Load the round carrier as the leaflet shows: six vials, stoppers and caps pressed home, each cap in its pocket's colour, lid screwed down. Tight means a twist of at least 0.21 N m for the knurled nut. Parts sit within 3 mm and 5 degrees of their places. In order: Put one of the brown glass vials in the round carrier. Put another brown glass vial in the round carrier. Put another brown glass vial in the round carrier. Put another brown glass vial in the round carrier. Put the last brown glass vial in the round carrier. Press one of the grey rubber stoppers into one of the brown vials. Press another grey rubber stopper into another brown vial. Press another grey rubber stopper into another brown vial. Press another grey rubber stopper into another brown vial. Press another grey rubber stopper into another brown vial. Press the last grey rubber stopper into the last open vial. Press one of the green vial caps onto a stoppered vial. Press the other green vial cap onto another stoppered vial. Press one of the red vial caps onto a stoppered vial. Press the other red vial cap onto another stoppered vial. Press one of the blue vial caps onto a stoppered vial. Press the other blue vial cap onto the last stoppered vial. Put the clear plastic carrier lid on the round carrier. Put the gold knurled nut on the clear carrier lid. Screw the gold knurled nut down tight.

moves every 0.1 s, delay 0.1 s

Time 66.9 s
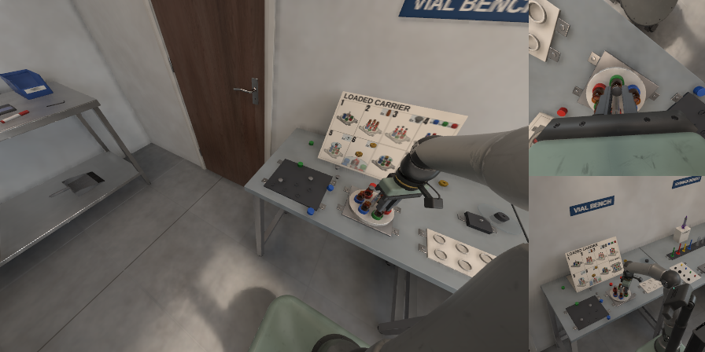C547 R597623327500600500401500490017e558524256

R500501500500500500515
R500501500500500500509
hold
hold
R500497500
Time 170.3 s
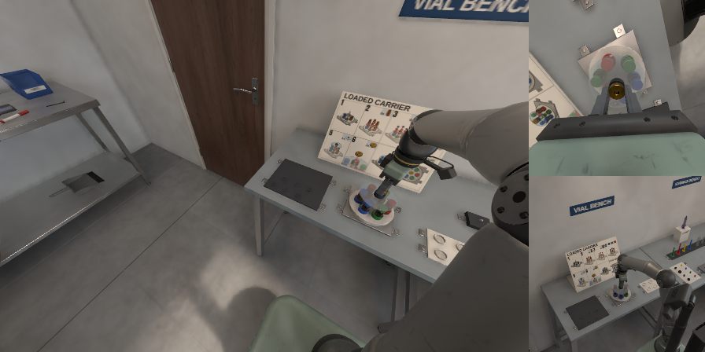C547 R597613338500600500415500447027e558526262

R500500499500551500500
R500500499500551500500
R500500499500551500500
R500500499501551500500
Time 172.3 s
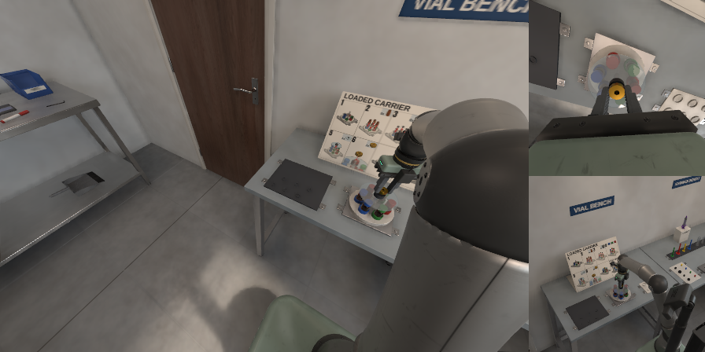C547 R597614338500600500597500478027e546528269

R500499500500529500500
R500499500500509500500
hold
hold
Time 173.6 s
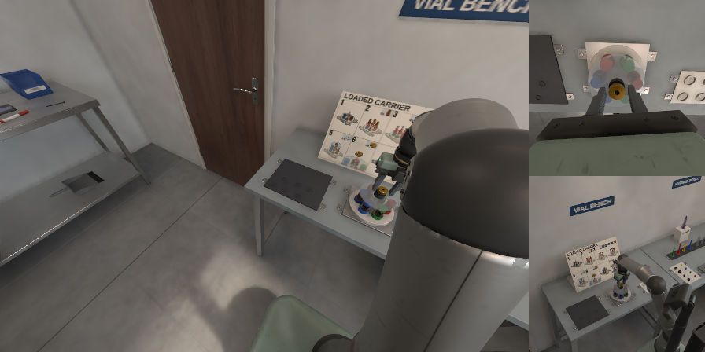C547 R597614338500600500593500464039e544528270

R500500500500448500500
R500500500500447500500
R500500500500447500500
R500500500500447500500
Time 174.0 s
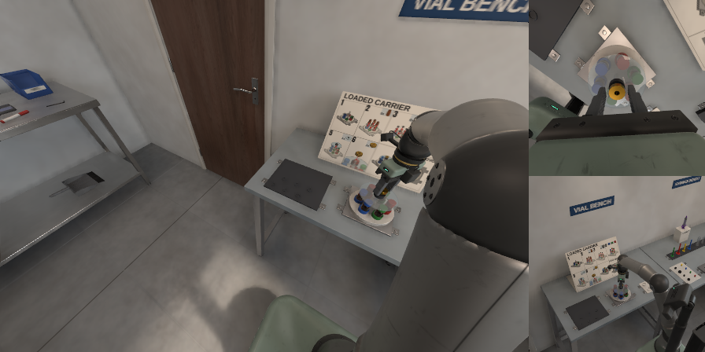C547 R597614338500600500591500542039e548527268

R500500500500447500500
R500500500500447500500
R500500500500447500500
R500500500500448500500
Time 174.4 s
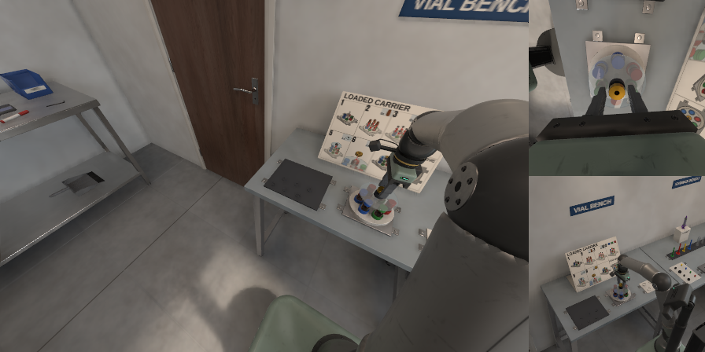C547 R597614338500600500531500595039e551526266

R500500500499448500500
R500500500499447500500
R500500500500447500500
R500500500500447500500
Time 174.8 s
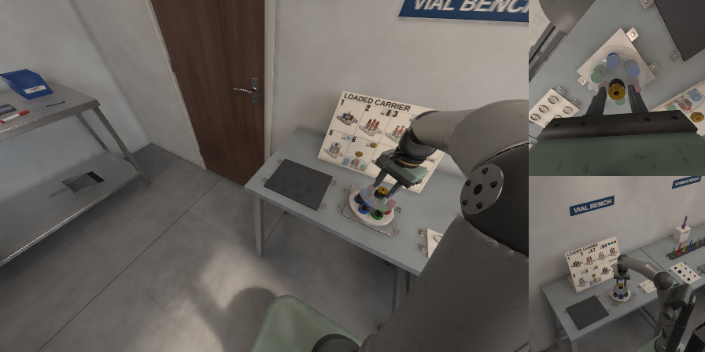C547 R597614338500600500451500587039e554526264

R500500500500447500500
R500500500500447500500
R500499499500447500500
R500500500500447500500
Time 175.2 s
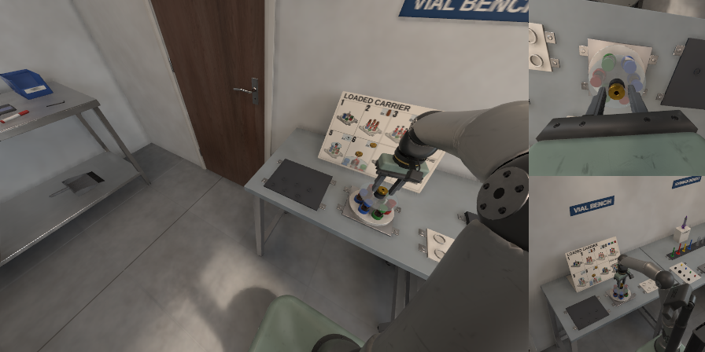C547 R597614338500600500403500524039e556526263

R500500500500447500500e501500500
R500500500500448500500
R500500500500447500500
R501500500500447499500
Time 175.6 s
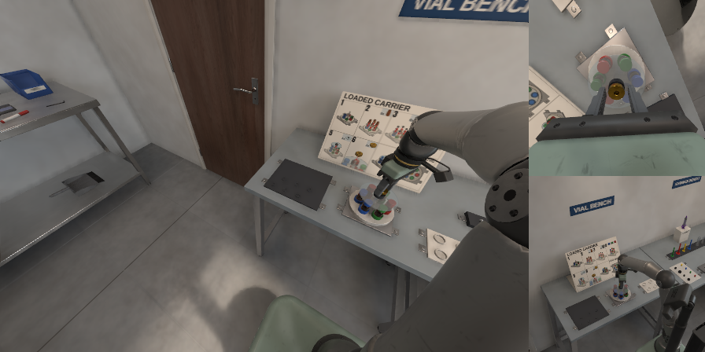C547 R597614338500600500416500445039e557526263

R500500500500447499500
R499500500500447500500
R500500500500447500500
R500500500500460500500
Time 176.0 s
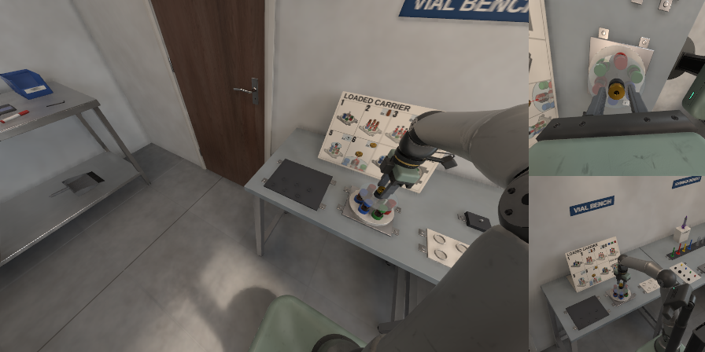C547 R597614338500600500484500401039e559526262

R500500500500482500500
R500500500500496500500
hold
R500500500500500500480
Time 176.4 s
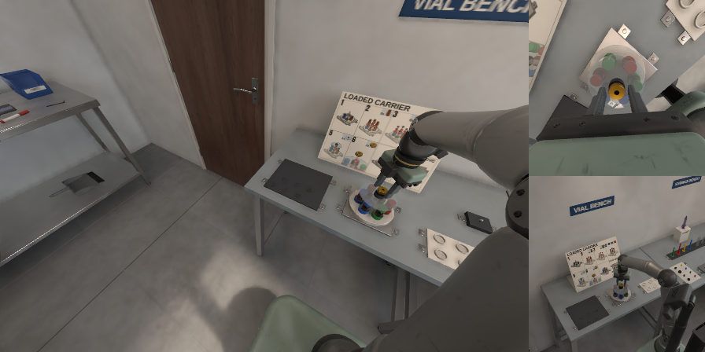C547 R597614338500600500520500402039e560526261

hold
hold
hold
hold
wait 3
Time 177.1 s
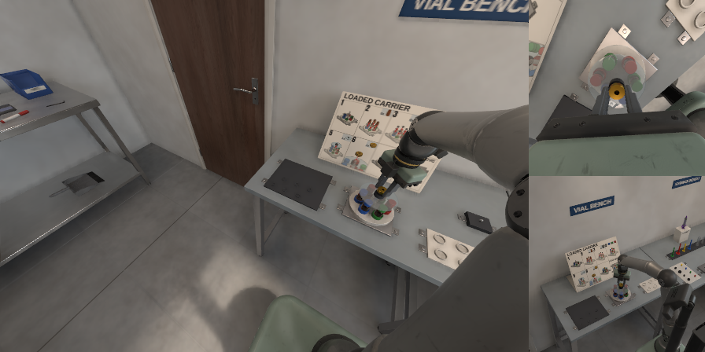C547 R597614338500600500520500402027e560526261

hold
R500500500500500500491
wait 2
R500500500500522500500
R500500500500544500500
R500500500500550500500
R500500500500550500500
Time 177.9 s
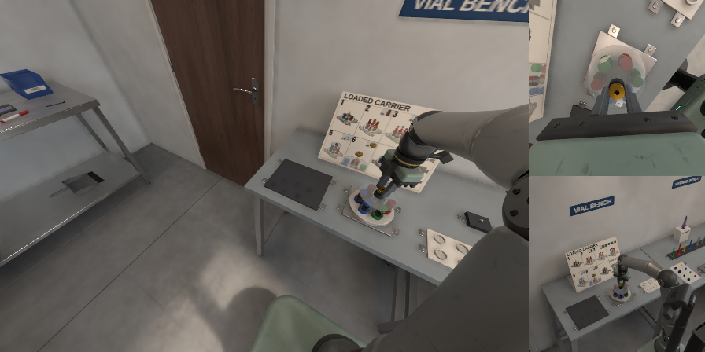C547 R597614338500600500487500401027e559526261

R500500500500550500500
R500500499500551500500
R500500499500551500500
R500500499500550500500
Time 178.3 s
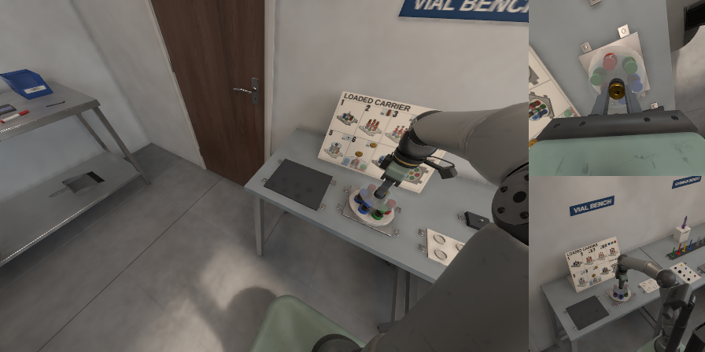C547 R597614338500600500421500439027e557526262

R500500499500550500500
R500500499500551500500e493500503
R500500499500551500500
R500500499500550500500
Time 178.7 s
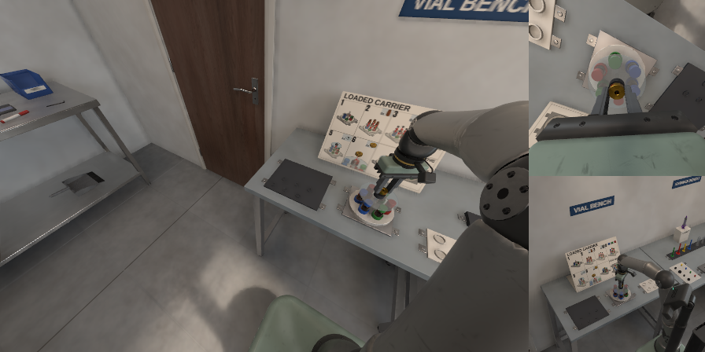C547 R597614338500600500401500513027e555526263

R500500499500550500500
R499500499500551500500
R499500499501551500500
R499500499501550500500
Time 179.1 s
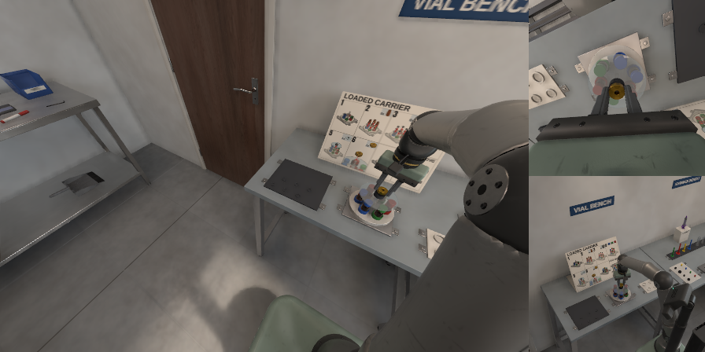C547 R597614338500600500439500579027e554526265

R499499499500550500500
R499499500500550500500
R499499500500550500500
R499499500500551500500
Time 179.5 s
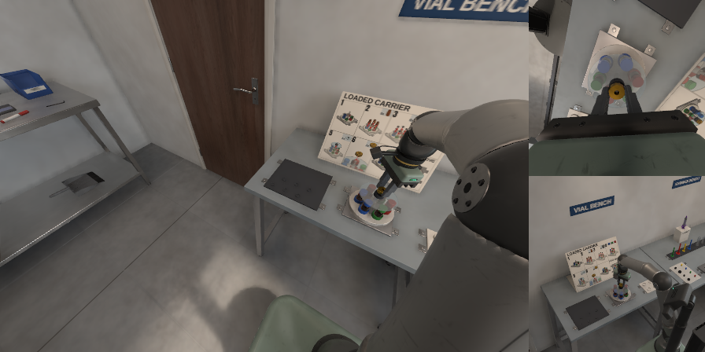C547 R598614338500600500512500599027e552526265

R499499500501551500500e492501504
R499499500501550500500
R499499500501550500500
R499499500501551500500
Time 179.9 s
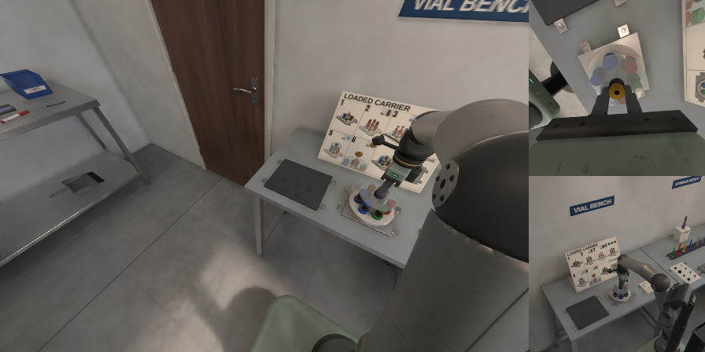C547 R597614338500600500579500561027e549527267

R500499500500551500500
R500499500500551500500
R500499500500550500500
R500499500500547500500
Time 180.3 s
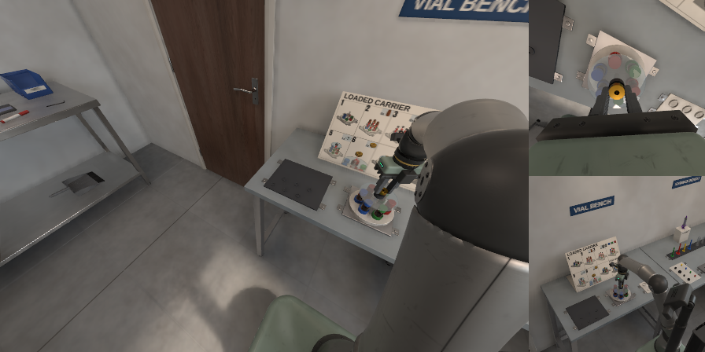C547 R597614338500600500599500487027e546528269

R500499500500529500500
hold
R500499500500501500500
hold
